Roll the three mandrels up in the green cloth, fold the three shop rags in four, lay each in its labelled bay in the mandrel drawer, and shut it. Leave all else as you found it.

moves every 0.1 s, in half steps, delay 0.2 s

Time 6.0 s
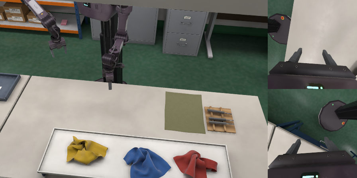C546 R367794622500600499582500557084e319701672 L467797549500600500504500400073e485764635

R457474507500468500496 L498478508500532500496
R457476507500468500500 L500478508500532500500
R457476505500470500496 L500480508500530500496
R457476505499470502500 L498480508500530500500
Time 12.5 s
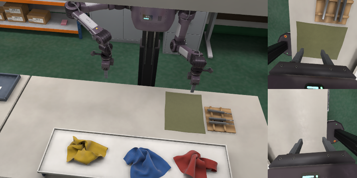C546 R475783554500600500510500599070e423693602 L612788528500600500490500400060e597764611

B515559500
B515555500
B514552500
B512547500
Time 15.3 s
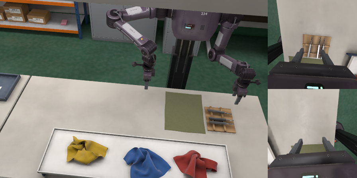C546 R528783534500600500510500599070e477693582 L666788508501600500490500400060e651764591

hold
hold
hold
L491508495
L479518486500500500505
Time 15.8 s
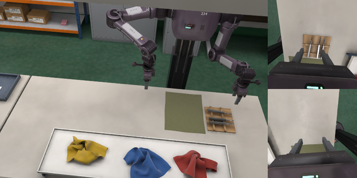C546 R528783534500600500510500599070e477693582 L666788508501600500490500400060e651764591

L465530475
L457538468500500500503
L454540466
L454540466498500502504
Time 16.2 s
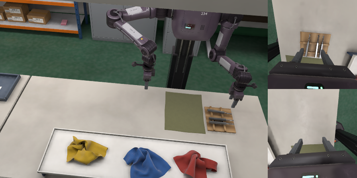C546 R528783534500600500510500599070e477693582 L657795502501600501490501400060e652764589

L459540468
L467544473
L476556480
L485566487
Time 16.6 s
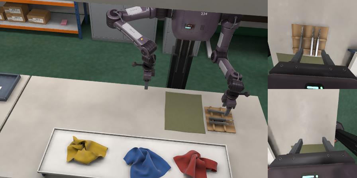C546 R528783534500600500510500599070e477693582 L649804495500600500490500400064e654763585

L491558495
L498540500
L500520504
hold
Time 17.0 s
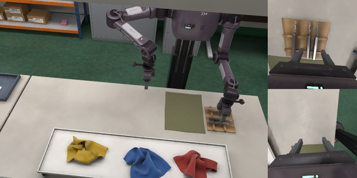C546 R528783534500600500510500599070e477693583 L646816493500600500490500400064e656763583

hold
hold
L504508502500500500503
L504520502500500500494
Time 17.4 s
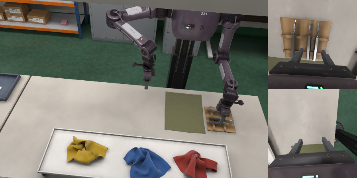C546 R528783534500600500510500599070e477693583 L646817494500600500490500400064e657763584

L504530504
L507536505500500502492
L505534506
L502524504
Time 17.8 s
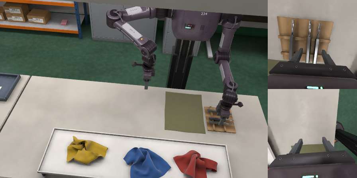C546 R528783534500600500510500599070e477693583 L647824494499600500490500400066e658763584

L502510502
L502502502
hold
L502498502500500500494
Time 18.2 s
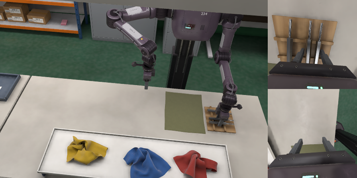C546 R528783534500600500510500599070e477693583 L647827494499600500490500400056e658763584

hold
hold
L500500502500500500495
hold
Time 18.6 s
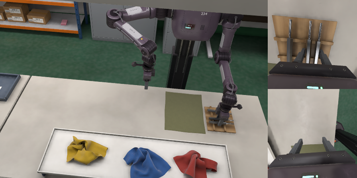C546 R528783534500600500510500599070e477693583 L647827494499600500490500400050e658763584

hold
L502498502500500500495
hold
L502498502500500500494
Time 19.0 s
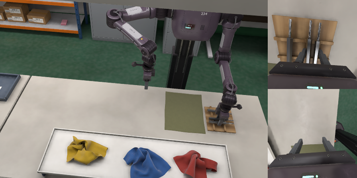C546 R528783534500600500510500599070e477693583 L647827494500600500490500400040e658763584

hold
L502500502500500500493
hold
hold
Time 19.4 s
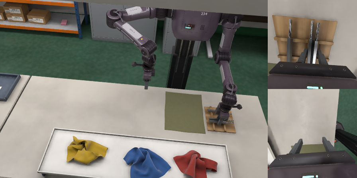C546 R528783534500600500510500599070e477693583 L647827494500600500490500400034e658763583

hold
hold
L502498502500500500505
hold
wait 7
